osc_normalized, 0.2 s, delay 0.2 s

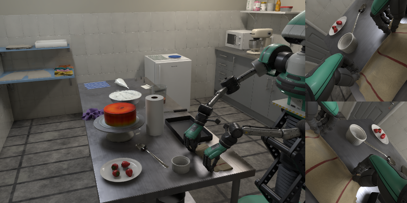R 607 -80 859, -7 -2 -100, 95 31 -7, 0, tips 13 44 124, 21 54 126, 4 56 127, -13 54 122, -29 56 110. L 607 102 860, -6 3 -100, -93 35 7, 0, tips 15 -46 122, 21 -55 126, 4 -54 125, -13 -55 122, -27 -55 109. Base. Camera 1228 1047 1594, -31 -89 -34, -94 33 -1

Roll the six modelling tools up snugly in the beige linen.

[0.000, 0.000, 0.000, 0.000, 0.000, 0.000, 0.63, 0.000, 0.009, -0.001, 0.000, -0.012, -0.001, 0.002, -0.007, -0.004, -0.002, 0.011, 0.000, 0.000, 0.000, 0.000, 0.000, 0.000, 0.000, 0.000, 0.000, 0.000, 0.63, 0.001, -0.010, 0.004, 0.000, 0.006, 0.006, 0.000, 0.000, 0.000, 0.000, -0.012, 0.003, 0.002, -0.011, -0.001, 0.000, 0.000, 0.000]
